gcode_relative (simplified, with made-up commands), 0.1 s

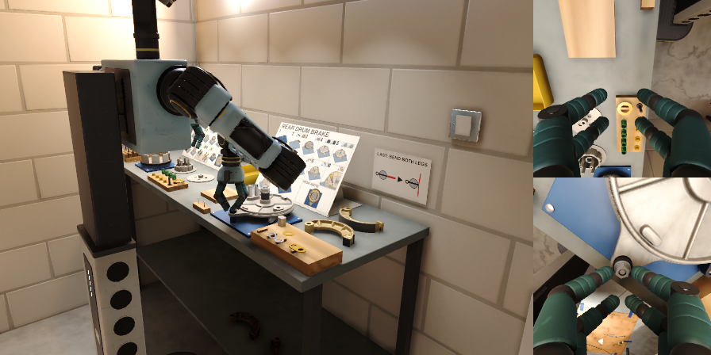R 268 -44 72, -7 -7 -99, 69 -72 0, 18, tips 18 -17 131, 19 17 131, -19 11 129, -19 -11 129. L 303 335 200, 0 0 -100, -100 -2 0, 32, tips 19 24 131, 19 -24 131, -19 -24 131, -19 23 131. Base. Camera -319 -1090 527, 55 79 -29, 82 -57 0

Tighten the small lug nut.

T1 G91 G1 X3.4 Y-1.6 Z0.8 A0.1 B-0.1 C12.7 S23.6
T1 M100 (index) 0.0 -1.5 0.0
T1 M100 (middle) 0.0 0.9 0.2
